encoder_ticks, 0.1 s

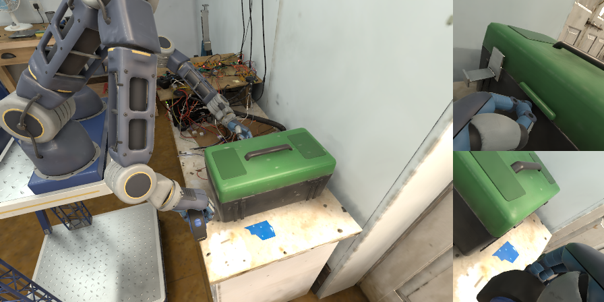R joints 16 44 -44 135 109 58 -150, 503 -378 192, 0 0 -100, 100 5 0, 26, tips 12 19 104, 17 57 106, 4 58 104, -11 58 102. L joints 34 92 56 87 30 19 -47, 739 -79 117, -34 -85 -40, -94 31 14, 0, tips 28 -66 80, 24 -89 104, 4 -34 54, -9 -32 50. Torso joints 570. Camera 480 -718 688, 22 72 -65, 95 -30 -1
2228,2545,1551,3590,3283,2713,337,26,12,19,104,17,57,106,4,58,104,-11,58,102,2432,3093,2680,3035,2390,2261,1516,0,28,-66,80,24,-89,104,4,-34,54,-9,-32,50,570

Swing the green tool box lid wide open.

2227,2543,1550,3590,3282,2712,337,12,13,46,95,17,39,99,4,51,102,-10,52,101,2433,3086,2682,3041,2391,2259,1519,0,28,-66,80,24,-93,102,4,-34,54,-9,-31,50,570
